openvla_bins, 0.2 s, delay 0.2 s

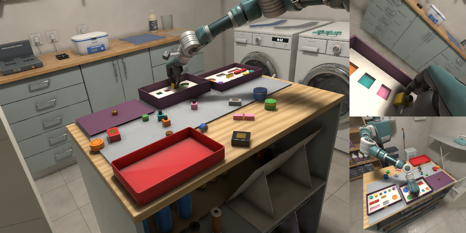R 0 -148 1186, 7 85 52, -58 -39 71, 10, tips 16 29 124, 16 63 125, 6 45 62, -10 43 56, -22 42 51. Base. Camera 449, -10 -89 -45

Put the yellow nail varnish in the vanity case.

128 128 128 128 128 128 0 128 128 128 128 128 128 128 128 128 128 128 128 128 128 128 128 128 128
